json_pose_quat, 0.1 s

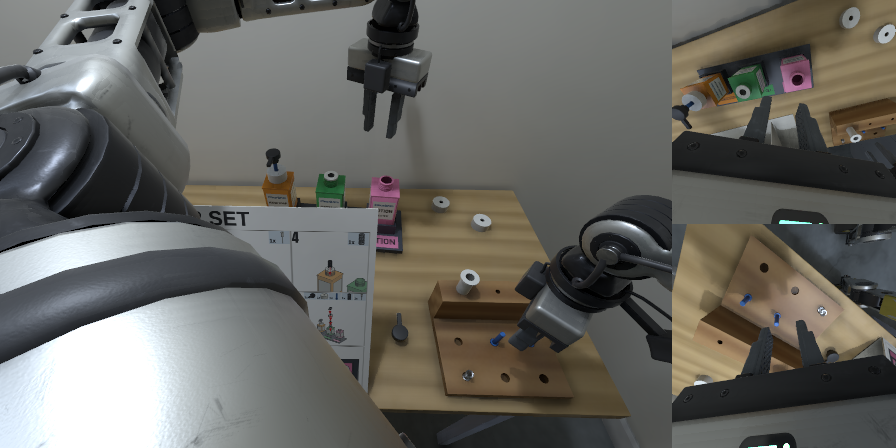R 402 29 114, 0 -1 -100, -99 -14 1, 30. L 439 381 254, -1 0 -100, 35 -94 0, 32. Base. Head 52 49. Camera 89 62 534, 41 52 -75, 78 -62 0
{"right": {"position": [0.402, 0.029, 0.114], "rotation": [0.004, 0.754, -0.657, 0.000], "gripper": 0.030}, "left": {"position": [0.439, 0.381, 0.254], "rotation": [0.001, -0.984, -0.177, 0.003], "gripper": 0.032}, "base": [0.000, 0.000, 0.000], "head": [0.900, 0.850]}

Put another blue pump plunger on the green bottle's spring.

{"right": {"position": [0.411, 0.042, 0.086], "rotation": [-0.001, 0.712, -0.702, 0.004]}, "left": {"position": [0.439, 0.381, 0.253]}, "head": [0.898, 0.849]}
